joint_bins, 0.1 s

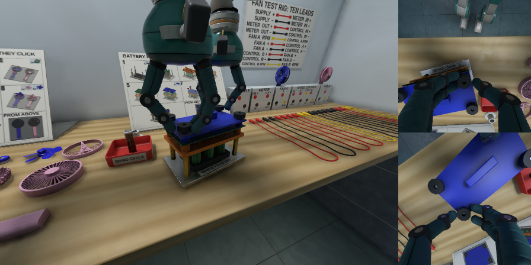R joints 100 47 -67 89 -90 94 166, 527 -95 126, 0 0 -100, 21 98 0, 25, tips 0 -23 145, 12 20 146, -12 19 146. L joints 102 37 -68 108 -90 95 -168, 403 -6 125, 0 0 -100, -17 98 0, 24, tips 0 22 145, 12 -18 146, -12 -20 146. Torso joints 434. Head -6 25. Camera 195 -10 203, 90 -9 -42, -10 -99 0

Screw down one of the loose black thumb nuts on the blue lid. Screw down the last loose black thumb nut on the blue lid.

128 128 128 128 128 128 125 53 128 127 128 128 128 128 128 128 128 128 128 128 128 128 128 131 49 128 127 128 128 126 128 128 128 128 128 128 128
